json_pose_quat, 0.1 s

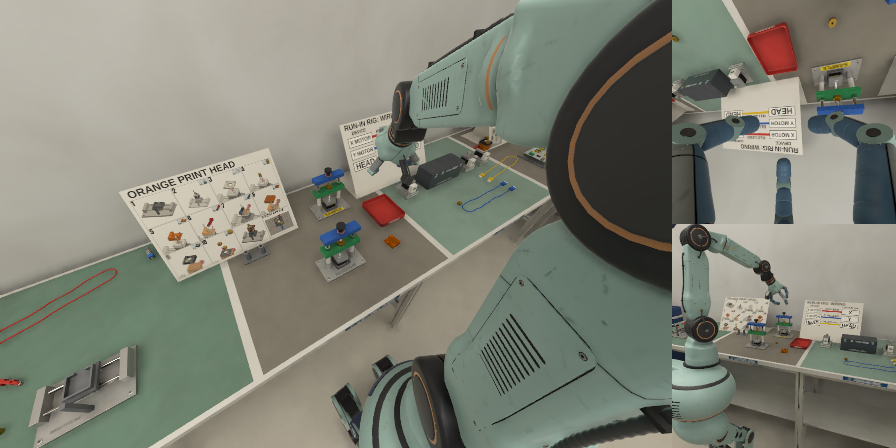R 439 -231 307, 52 -32 -79, 69 70 17, 60, tips 0 -38 139, 32 19 139, -33 19 139. Base. Head -31 48. Camera 41 170 652, 57 -34 -74, -52 -86 0
{"arm": {"position": [0.439, -0.231, 0.307], "rotation": [0.318, 0.383, 0.866, -0.042], "gripper": 0.060, "thumb": [0.000, -0.038, 0.139], "index": [0.032, 0.019, 0.139], "middle": [-0.033, 0.019, 0.139]}, "base": [0.000, 0.000, 0.000], "head": [-0.541, 0.838]}

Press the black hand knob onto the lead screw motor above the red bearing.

{"arm": {"position": [0.435, -0.294, 0.344], "rotation": [0.407, 0.405, 0.815, -0.081], "index": [0.033, 0.019, 0.139]}}
